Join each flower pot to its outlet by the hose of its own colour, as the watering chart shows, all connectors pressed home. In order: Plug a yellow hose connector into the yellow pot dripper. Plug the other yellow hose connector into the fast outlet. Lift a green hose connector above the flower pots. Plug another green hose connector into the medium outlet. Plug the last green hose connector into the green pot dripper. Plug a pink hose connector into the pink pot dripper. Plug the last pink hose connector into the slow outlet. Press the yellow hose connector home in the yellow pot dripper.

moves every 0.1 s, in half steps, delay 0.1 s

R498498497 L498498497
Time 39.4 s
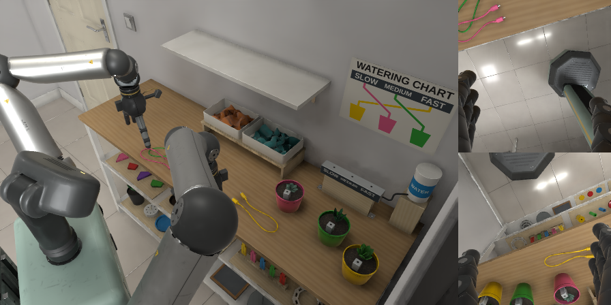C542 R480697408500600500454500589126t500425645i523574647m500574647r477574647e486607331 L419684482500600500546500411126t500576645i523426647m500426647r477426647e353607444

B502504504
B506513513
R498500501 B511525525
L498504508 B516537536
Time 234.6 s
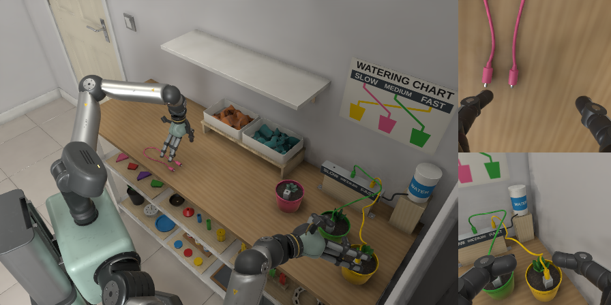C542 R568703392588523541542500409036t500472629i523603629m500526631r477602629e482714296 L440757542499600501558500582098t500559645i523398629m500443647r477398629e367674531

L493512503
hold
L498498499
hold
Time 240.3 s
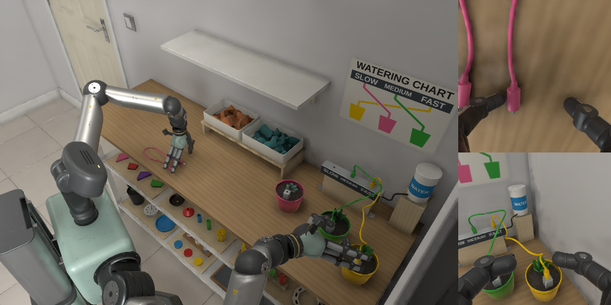C542 R568703392588523541542500409036t500472629i523603629m500526631r477602629e482714296 L440772542500600500556500583064t500542640i523399631m500460642r477397629e368682536

L498506499t500498496i500498498m500502496r500501500
L498506499t500496493i500498498m500503493r500499499
L497510500m500501493
L497508498t500497493m500503493r500498499
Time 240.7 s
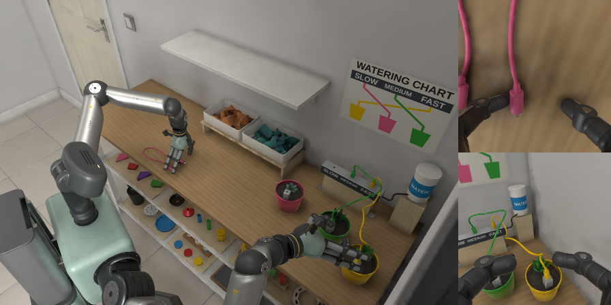C542 R568703392588523541542500409036t500472629i523603629m500526631r477602629e482714296 L440774542500600500556500583055t500538636i523400631m500465637r477398629e368682537

L495508494t500494494m500504495
L493506493t500492496m500506497
L493502493t500493498m500504498e500496497
L493498490t500494500m500505499
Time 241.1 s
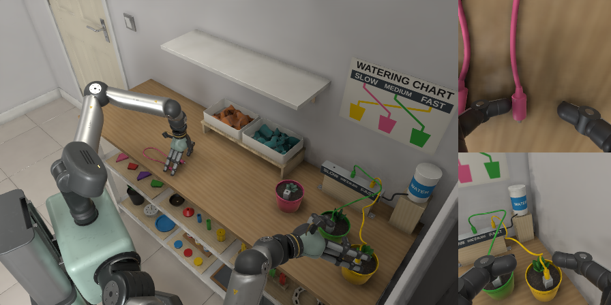C542 R568703392588523541542500409036t500472629i523603629m500526631r477602629e482714296 L440776541500600500556500583044t500531629i523400632m500470631r477397629e368683537

L491498489t500495501m500506500
L491498491t500494501m500505500
L494498495m500505500
Lt500497500m500504500
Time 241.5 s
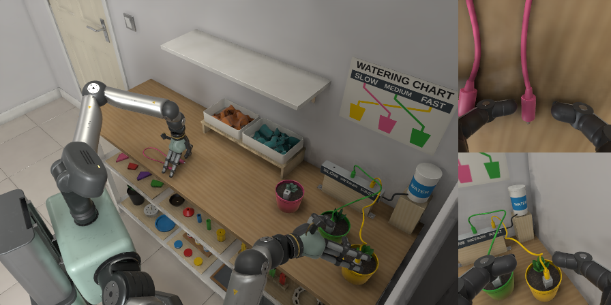C542 R568703392589523541542500409036t500472629i523603629m500526631r477602629e482714296 L438775539500600500556500583032t500525629i523400632m500475631r477397629e366682537

Lt500503500m500501500
Lt500501499i500499499m500504498r500502501
Lt500501500i500497498m500502500r500501500
L497500498t500496500m500503500
